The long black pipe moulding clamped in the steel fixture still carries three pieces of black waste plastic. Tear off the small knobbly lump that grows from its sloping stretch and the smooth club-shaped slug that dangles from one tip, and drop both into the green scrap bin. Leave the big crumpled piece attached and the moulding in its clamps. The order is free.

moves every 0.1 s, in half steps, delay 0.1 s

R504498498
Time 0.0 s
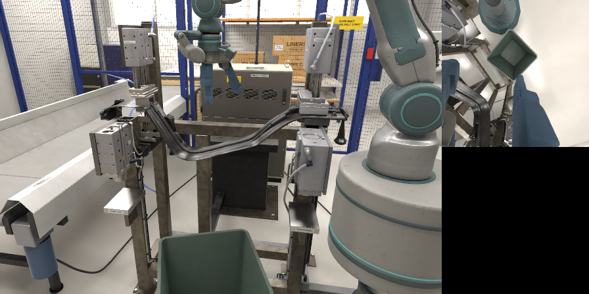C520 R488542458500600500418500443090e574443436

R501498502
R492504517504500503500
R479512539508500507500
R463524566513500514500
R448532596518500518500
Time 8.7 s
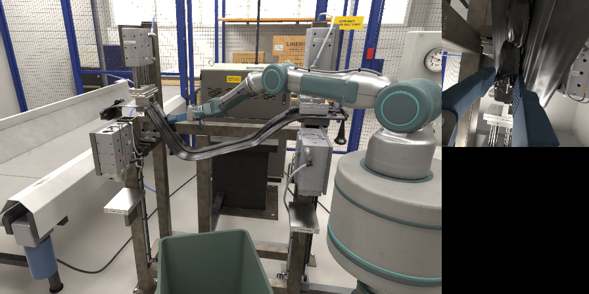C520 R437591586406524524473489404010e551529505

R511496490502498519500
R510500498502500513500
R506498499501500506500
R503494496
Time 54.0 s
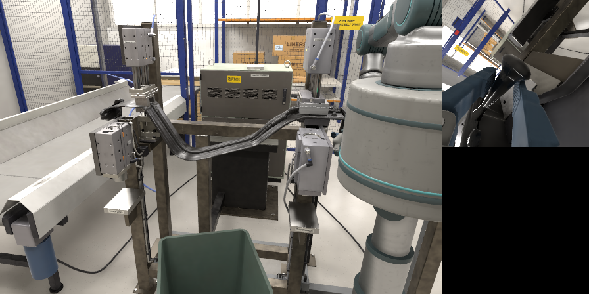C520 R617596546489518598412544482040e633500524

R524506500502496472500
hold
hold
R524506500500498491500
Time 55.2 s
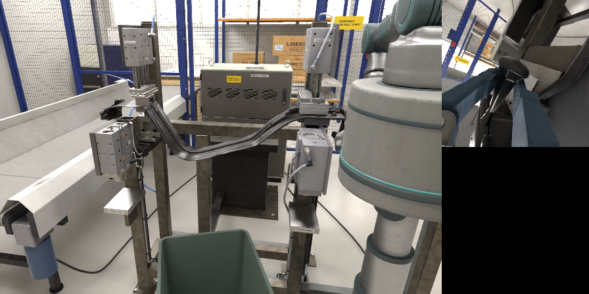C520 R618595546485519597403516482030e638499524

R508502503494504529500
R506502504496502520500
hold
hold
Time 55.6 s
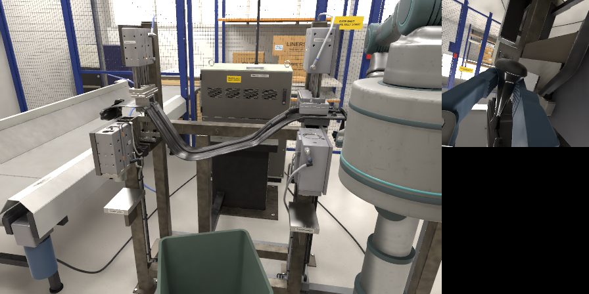C520 R618595546484519597401500484031e639499523

R501502502499496503500
R498502501499492503500
R496502502499492503500
hold
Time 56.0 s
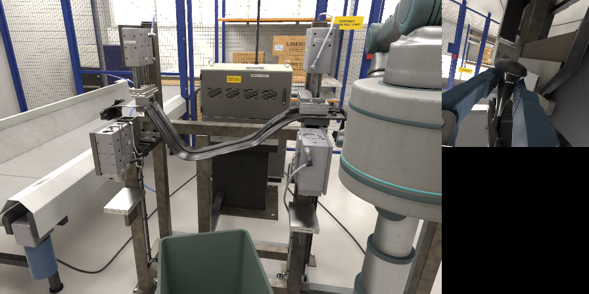C520 R618595546482519597402500482031e641498523

hold
R495502503499492503500
R492502502499488503500
hold
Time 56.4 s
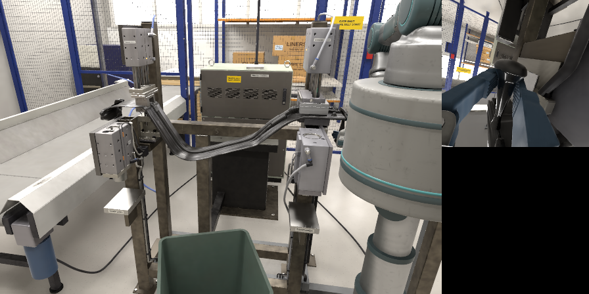C520 R618595546480519596402500480031e642498523

hold
hold
R494506505499498503500
R495508509499500503500
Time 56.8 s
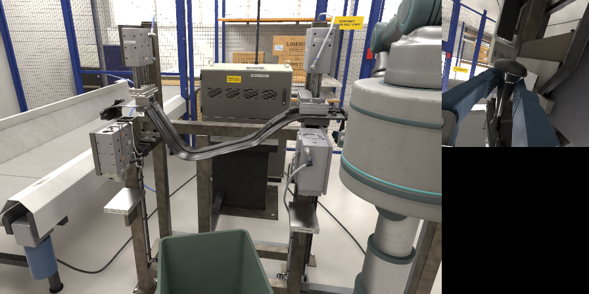C520 R618595546479519596402500478031e643498523

R497510512499502503500
R498512514499504503500
R500514518499504503500
R500516520498504505500
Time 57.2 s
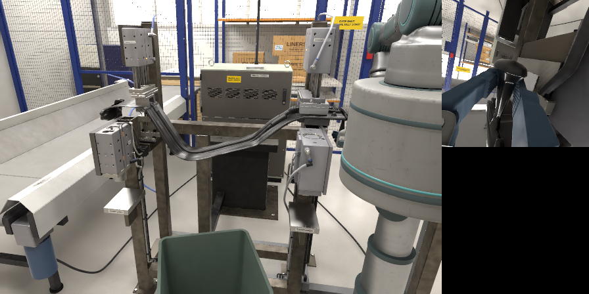C520 R618595547483518597401501483030e639499523

R500518522498504505500
R500520524498502505500
R500520522498500505500
R500520522
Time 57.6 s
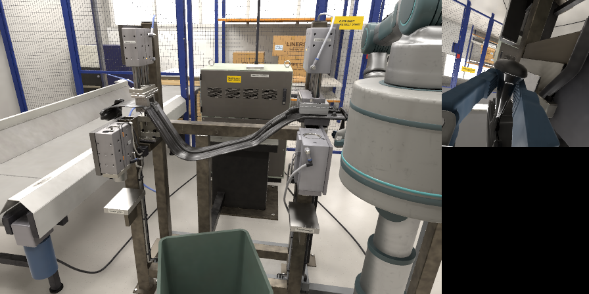C520 R619596547487518598401502487029e635499524

hold
hold
R500522529
R501524535
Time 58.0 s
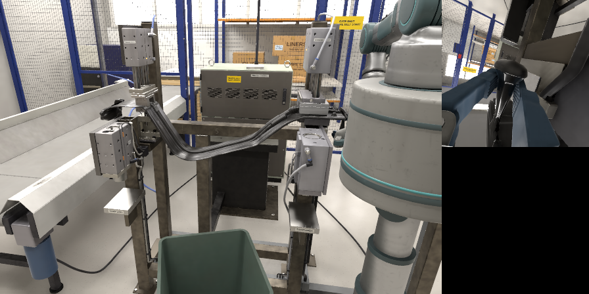C520 R619596547488518598401502488029e634499524

hold
hold
R504522540
R504522547
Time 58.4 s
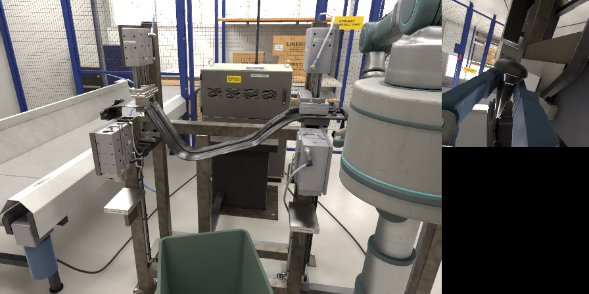C520 R619596548489519598401502488029e634498525

R504522547
hold
hold
hold
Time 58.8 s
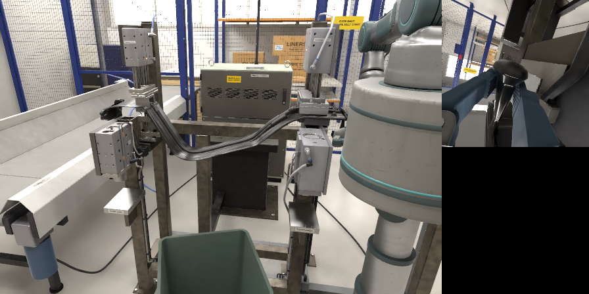C520 R618596550489519597401501488028e633498525

R505522529500492504500
R504526527
R501528526503490501500
R500532524503488501500
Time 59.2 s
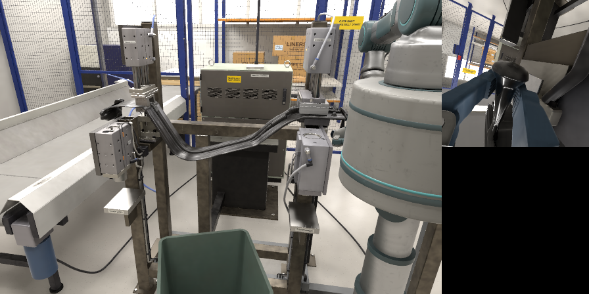C520 R618596550487519597401502487027e634498525

hold
hold
R500502504500500500500
hold
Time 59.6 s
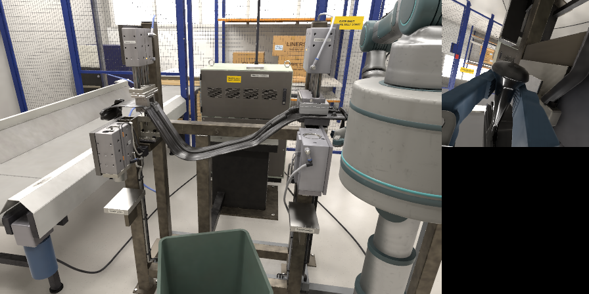C520 R618596550487521597401503486027e634497525

hold
hold
R500502504
R500504504
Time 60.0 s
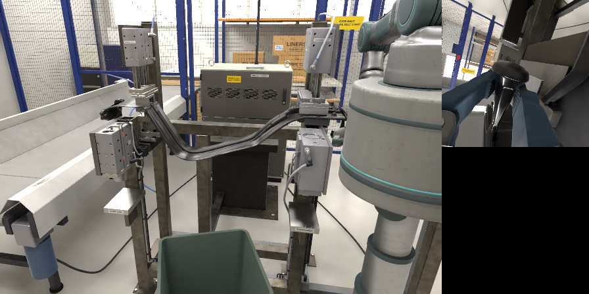C520 R618596550488520597401503487027e633497525

R500510504
R500516504
R500522504
R499526503
